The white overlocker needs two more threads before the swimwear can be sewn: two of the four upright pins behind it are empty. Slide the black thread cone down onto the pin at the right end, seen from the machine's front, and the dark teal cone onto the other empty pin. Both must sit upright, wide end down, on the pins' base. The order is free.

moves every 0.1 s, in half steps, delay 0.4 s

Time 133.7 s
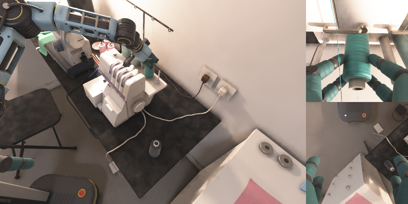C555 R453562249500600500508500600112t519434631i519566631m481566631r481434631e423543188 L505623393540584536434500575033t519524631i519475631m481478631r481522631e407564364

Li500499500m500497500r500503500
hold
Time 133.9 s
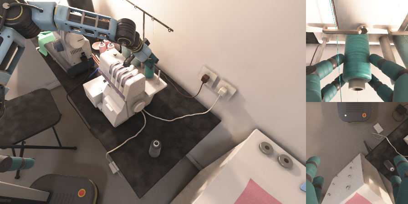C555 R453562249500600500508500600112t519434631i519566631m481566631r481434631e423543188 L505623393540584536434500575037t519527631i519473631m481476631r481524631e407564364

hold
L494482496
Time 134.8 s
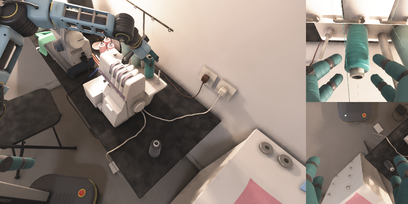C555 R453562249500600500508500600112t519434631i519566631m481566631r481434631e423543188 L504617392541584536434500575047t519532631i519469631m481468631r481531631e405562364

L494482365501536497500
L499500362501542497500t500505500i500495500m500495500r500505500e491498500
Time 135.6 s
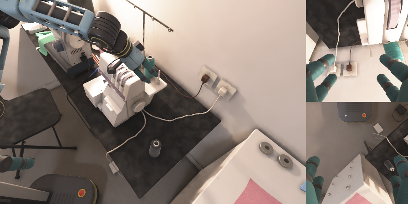C555 R453562249500600500508500600112t519434631i519566631m481566631r481434631e423543188 L501604356551583525456500590069t519543631i519458631m481458631r481543631e398554360

L502588401498552496500
L500602411498552496500
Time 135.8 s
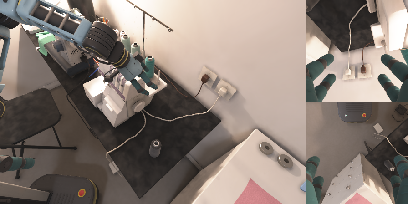C555 R453562249500600500508500600112t519434631i519566631m481566631r481434631e423543188 L501607345554582518469500595073t518545631i519456631m481456631r481544631e399554360

L500612420498550496500
L501616430498548496500
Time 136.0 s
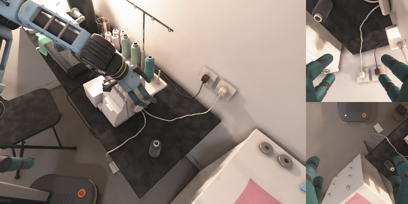C555 R452562249500600500508500600112t519434631i519566631m481566631r481434631e423543188 L502611335557582510482500598074t518545631i519455631m481455631r481545631e400555360

L499610438498544496500
L497596448498538496500
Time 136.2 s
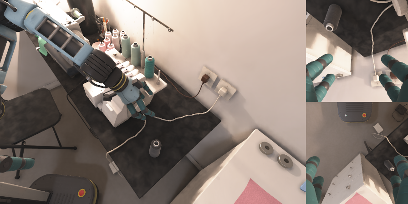C555 R453562249500600500508500600112t519434631i519566631m481566631r481434631e423543188 L502619327558581502496500600074t518545631i519455631m481455631r481546631e403556361

L497570462498528496500
L497548475499520498500
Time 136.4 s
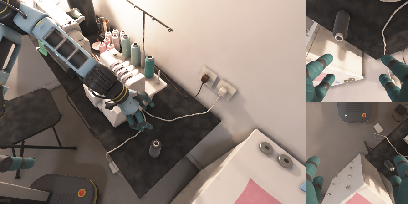C555 R453562249500600500508500600112t519434631i519566631m481566631r481434631e423543188 L503628321559581494510500599074t518545631i519455631m481455631r481546631e407559361

L497526486
hold
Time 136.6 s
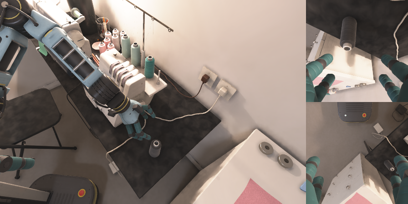C555 R453562249500600500508500600112t519434631i519566631m481566631r481434631e423543188 L503637316558580486523500597074t518545631i519455631m481455631r481546631e411561361

hold
hold
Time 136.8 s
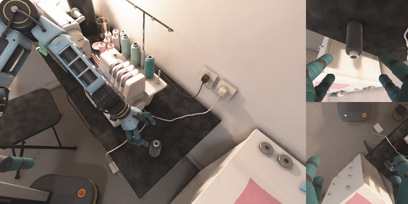C555 R453562249500600500508500600112t519434631i519566631m481566631r481434631e423543188 L503643312557580482530500595074t518545631i519455631m481455631r481546631e414564361

hold
L504510496t500496500i500504500m500504500r500495500
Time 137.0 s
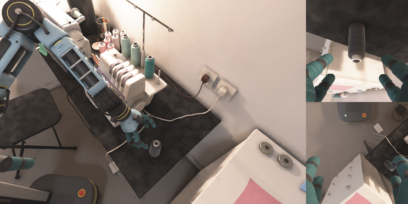C555 R453562249500600500508500600112t519434631i519566631m481566631r481434631e423543188 L503645312557580480533500595074t518545631i519455631m481455631r481546631e416565361

L512524492t500493500i500509500m500510500r500490500
L523542489t500495500i500505500m500505500r500494500
L532554489m500503500
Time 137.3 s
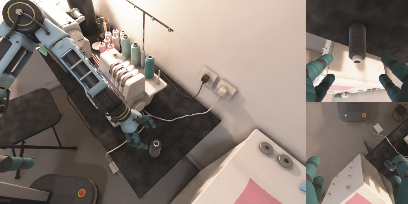C555 R453562249500600500508500600112t519434631i519566631m481566631r481434631e423543188 L503645311557580480533500594074t518545631i519455631m481455631r481546631e416565361

L536560487t500493500i500509500m500509500r500491500
L536560487t500495500i500505500m500505500r500495500
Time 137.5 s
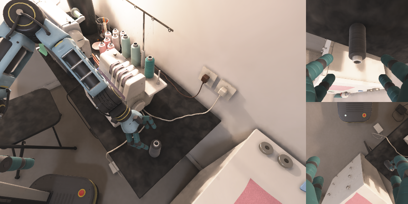C555 R452562249500600500508500600112t519434631i519566631m481566631r481434631e423543188 L504646311557580479533501594071t518543631i519456631m481456631r481544631e417565361

L528548489t500495500i500505500m500505500r500495500
L520536490t500495500i500505500m500505500r500495500
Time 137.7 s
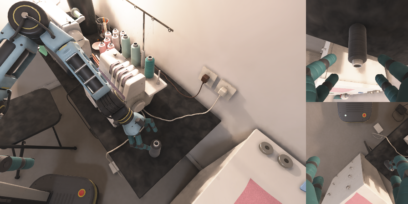C555 R452562249500600500508500600112t519434631i519566631m481566631r481434631e423543188 L505649311557580480533500594063t518540631i519460631m481461631r481539631e420566359

L510520493t500495500i500505500m500505500r500495500
Lt500495500i500505500m500505500r500495500
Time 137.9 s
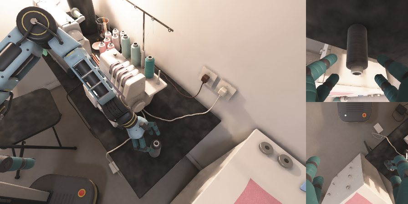C555 R453562249500600500508500600112t519434631i519566631m481566631r481434631e423543188 L508654310556580480533500594061t518539631i519461631m481462631r481538631e425567357

Lt500495500i500505500m500505500r500495500
Lt500495500i500505500m500505500r500495500
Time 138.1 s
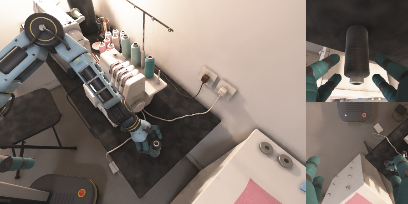C555 R453562249500600500508500600112t519434631i519566631m481566631r481434631e423543188 L512660308556580480533501594052t518534631i519466631m481466631r481534631e429570355

Lt500496500i500506500m500505500r500495500
Lt500496500i500506500m500505500r500495500
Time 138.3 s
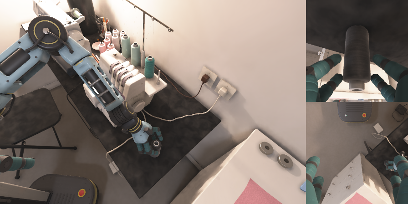C555 R453562249500600500508500600112t519434631i519566631m481566631r481434631e423543188 L513661308557580480533500594046t518531631i519469631m481469631r481531631e431571354

Lt500496500i500506500m500505500r500495500
Lt500496500i500501500m500501500r500501500
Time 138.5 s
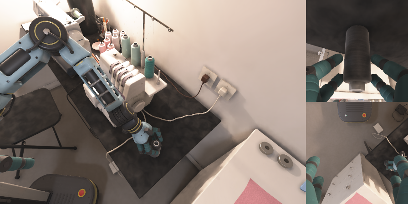C555 R453562249500600500508500600112t519434631i519566631m481566631r481434631e423543188 L513662308557580480533500594041t518528631i519471631m481472631r481528631e431572354

Lt500497499i500507498m500507498r500493498
L499498498t500493498i500514496m500514496r500486496
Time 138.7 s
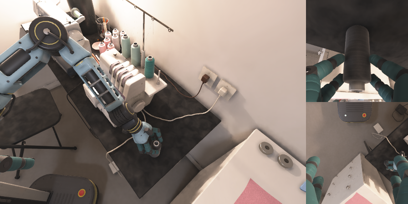C555 R453562249500600500508500600112t519434631i519566631m481566631r481434631e423543188 L513662308557580480533500594035t518526631i519474631m481474631r481526631e431572354

Lt500489496i500520493m500520493r500480493
Lr500481494
L497490499m500518494
L497474499i500517494e495480494
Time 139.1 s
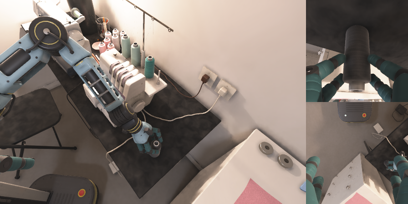C555 R453562249500600500508500600112t519434631i519566631m481566631r481434631e423543188 L513662308557580480533500594032t518524631i519475632m481475632r481526631e431572354

L498450501m500518494r500482494e488466493
L499422503t500492498i500515495e475452494
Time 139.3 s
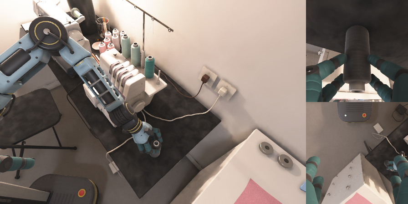C555 R453562249500600500508500600112t519434631i519566631m481566631r481434631e423543188 L513662308557580480533500594030t518523630i519477631m481477631r481524631e431572354

L501400511500496500500
L503386523500488500500
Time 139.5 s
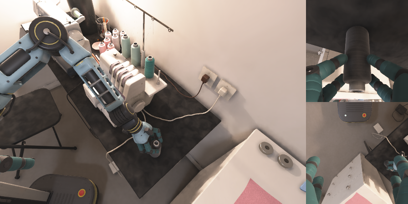C555 R453562249500600500508500600112t519434631i519566631m481566631r481434631e423543188 L513661308557580480533500594027t519522630i519479631m481477631r481524631e431571354

L506386539501478502500
L509392558501468502500
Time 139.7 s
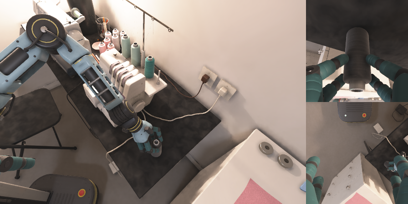C555 R453562249500600500508500600112t519434631i519566631m481566631r481434631e423543188 L513660308557580479533501594025t519521630i519479630m481477631r481524631e430569354

L509400573499460503500
L510406584499454503500
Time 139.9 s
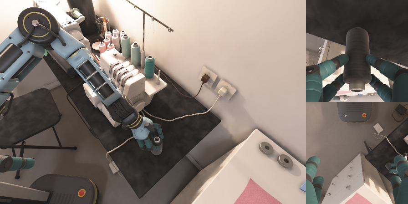C555 R453562249500600500508500600112t519434631i519566631m481566631r481434631e423543188 L513651309557580480533501594025t519521630i519479630m481477631r481524631e427565354

L511408590500452504500
L515408593500452504500
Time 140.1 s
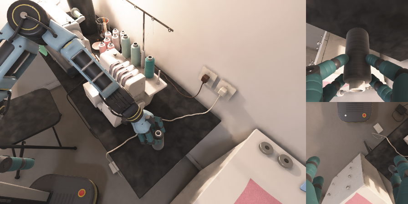C555 R453562249500600500508500600112t519434631i519566631m481566631r481434631e423543188 L514644311558580482530501595025t519521630i519480630m481477631r481524631e423562355

L515406593502452504500
L515406593502452504500
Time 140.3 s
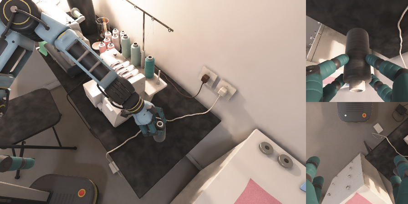C555 R453562249500600500508500600112t519434631i519566631m481566631r481434631e423543188 L515633318559580489518501598025t519521630i519480630m481477631r481524631e419560356

L513406594502452504500
L513412598502452504500
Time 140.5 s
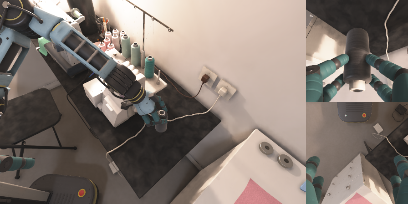C555 R453562249500600500508500600112t519434631i519566631m481566631r481434631e423543188 L516626325559581496505502600024t519521630i519480630m481477631r481524631e416558357

L509420600501452502500
L503436601501452502500
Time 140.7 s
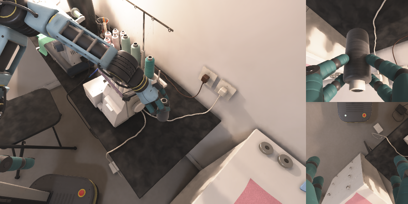C555 R453562249500600500508500600112t519434631i519566631m481566631r481434631e423543188 L517620331558581502494502600024t519521630i519480630m481477631r481524631e415556356

L497452593501454502500
L494470583501460502500
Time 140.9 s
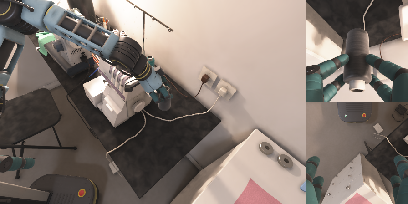C555 R453562249500600500508500600112t519434631i519566631m481566631r481434631e423543188 L519611342556582512478501598024t519520630i519480630m481477631r481524631e414554355

L492482566501468502500
L492490546501478502500t499494498i501513495m501519493
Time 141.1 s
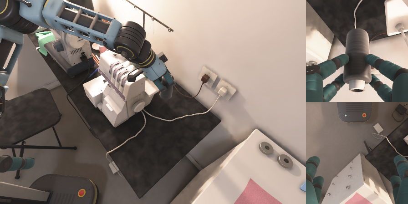C555 R453562249500600500508500600112t519434631i519566631m481566631r481434631e423543188 L520604350553583519465501594024t519520630i519480630m481477631r481524631e415553353

L493494526503486501500
L495496512
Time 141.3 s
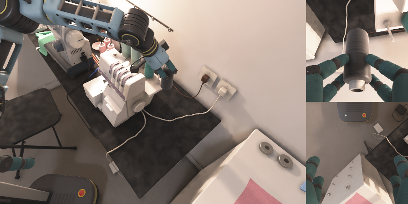C555 R453562249500600500508500600112t519434631i519566631m481566631r481434631e423543188 L520600358549583525453501588024t519520630i519480630m481477631r481524631e416552351

hold
hold
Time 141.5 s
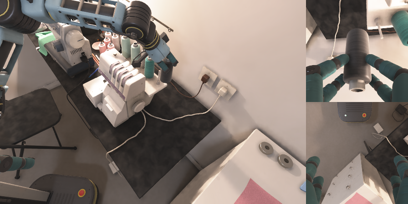C555 R453562249500600500508500600112t519434631i519566631m481566631r481434631e423543188 L520598365546584530445501583024t519520630i519480630m481477631r481524631e417552350

hold
L491498513498500501500
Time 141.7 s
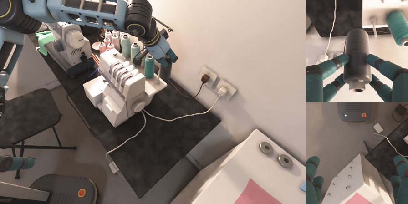C555 R453562249500600500508500600112t519434631i519566631m481566631r481434631e423543188 L519598367544584531441501581024t519521630i519480630m481477631r481524631e418552350

L486498529497500504500
L480498550496500504500
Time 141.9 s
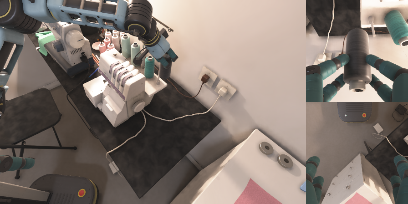C555 R453562249500600500508500600112t519434631i519566631m481566631r481434631e423543188 L519598368544584533440500580024t519521630i519481630m481477631r481524631e418551350

L477504558494498505500
L481524547
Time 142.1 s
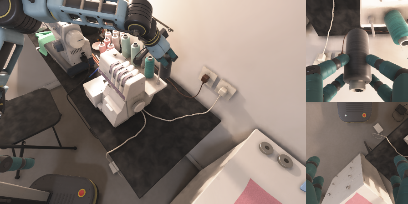C555 R453562249500600500508500600112t519434631i519566631m481566631r481434631e423543188 L519598369544584533440500580024t519521630i519481630m481477631r481524631e418551350

L486544531e498526523
L491558513501500502500
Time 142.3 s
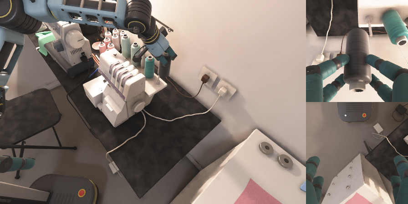C555 R453562249500600500508500600112t519434631i519566631m481566631r481434631e423543188 L518598372543584532440500580024t519521630i519481630m481477631r481524631e417552351

L493564504
L493564499
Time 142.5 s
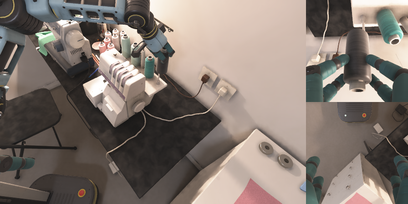C555 R453562249500600500508500600112t519434631i519566631m481566631r481434631e423543188 L516598377541586531439501580024t519521630i519481630m481477631r481524631e417554353

L495560498
L495552498
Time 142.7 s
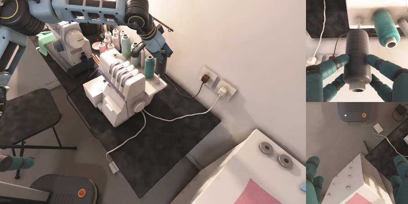C555 R453562249500600500508500600112t519434631i519566631m481566631r481434631e423543188 L515603379541586530439501579024t519521630i519481630m481477631r481524631e416555354

L496542497i501512496r501481493
L496536497
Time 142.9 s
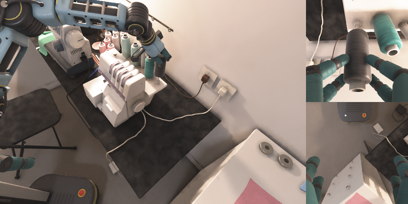C555 R453562249500600500508500600112t519434631i519566631m481566631r481434631e423543188 L515608380540586531439500579024t519521630i519481630m481477631r481524631e416557356

L496534496
L496530496
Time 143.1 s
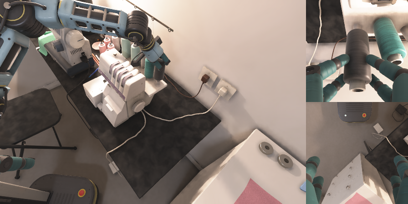C555 R453562249500600500508500600112t519434631i519566631m481566631r481434631e423543188 L515612380540586531439500579024t519521630i519481630m481477631r481524631e416558357

L498524496
L498514496
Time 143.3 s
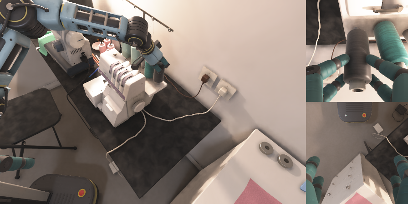C555 R453562249500600500508500600112t519434631i519566631m481566631r481434631e423543188 L515616380540586531439500579024t519521630i519481630m481477631r481524631e416559357

hold
hold
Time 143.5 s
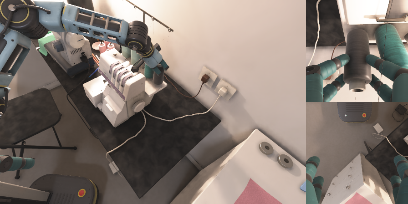C555 R453562249500600500508500600112t519434631i519566631m481566631r481434631e423543188 L515620380540586531439500579024t519521630i519481630m481477631r481524631e417560358

Li501512497m501518494r501481494
hold
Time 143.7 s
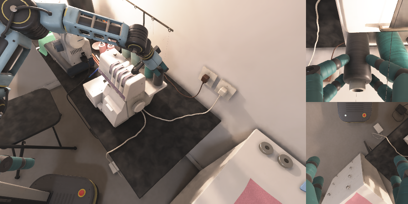C555 R453562249500600500508500600112t519434631i519566631m481566631r481434631e423543188 L515622380540586531439500579024t519521630i519481630m481477631r481524631e417560358

hold
L497500499t500497499i500506498m500509497r500490497
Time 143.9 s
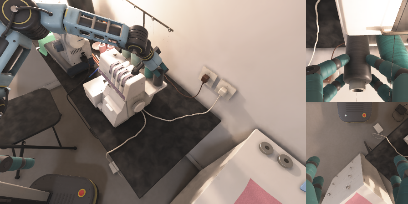C555 R453562249500600500508500600112t519434631i519566631m481566631r481434631e423543188 L515623380540586531439500579024t519521630i519481630m481477631r481524631e417561358

Lt501500500i500500499m500500499r500499500
Lt500502500i500498500m500498500r500502500
Lt500504500i500496500m500496500r500504500
Lt499508500i500491500m500494500r500507500
Lt500509501i500489500m500493500r500507500
Lt500506501i500492500m500495500r500503500
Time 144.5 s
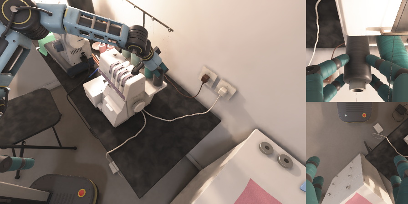C555 R453562249500600500508500600112t519434631i519566631m481566631r481434631e423543188 L515623380540586530439500579025t519521630i519480630m481477631r481525631e417561358

hold
L496488496i500499501m500500501
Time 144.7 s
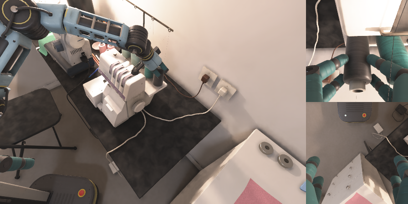C555 R453562249500600500508500600112t519434631i519566631m481566631r481434631e423543188 L515623380540586530439500579028t519523630i519479630m481475631r481527631e417561358

L492476493
L486456489
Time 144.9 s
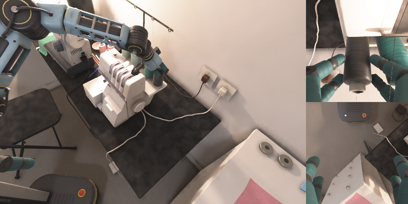C555 R453562249500600500508500600112t519434631i519566631m481566631r481434631e423543188 L515623380540586530439500579039t518528630i519473630m481471631r481531631e417561358

L478438486
L466424477t500506501i500494500m500494500r500505501
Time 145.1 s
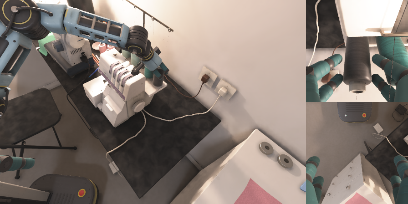C555 R453562249500600500508500600112t519434631i519566631m481566631r481434631e423543188 L515623380540586531439500579045t519531631i519469630m481469631r481532631e417561358

L451420464
L436420451t500511500i500489500m500488500r500511500
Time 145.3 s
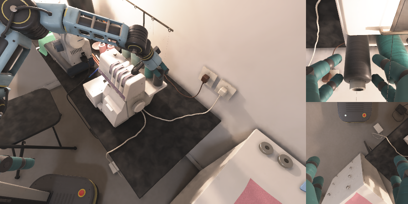C555 R453562249500600500508500600112t519434631i519566631m481566631r481434631e423543188 L515622379540586531439500579046t519531631i519469631m481469631r481532631e417560358

L423424442
L422432441t500509500i500490500m500490500r500510500e431482505
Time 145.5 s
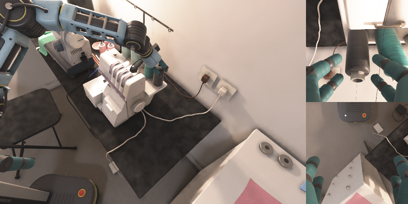C555 R453562249500600500508500600112t519434631i519566631m481566631r481434631e423543188 L513617378541586531439500579046t519531631i519469631m481469631r481532631e415559358

L427440447t500506500r500507500e441486502
L443454457t500505500i500494500m500494500r500506500
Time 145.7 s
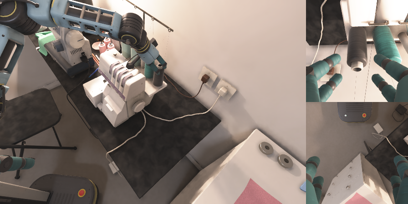C555 R453562249500600500508500600112t519434631i519566631m481566631r481434631e423543188 L511613377541586531439501579050t519534631i519467631m481467631r481533631e411556358

L459466471
L475480481
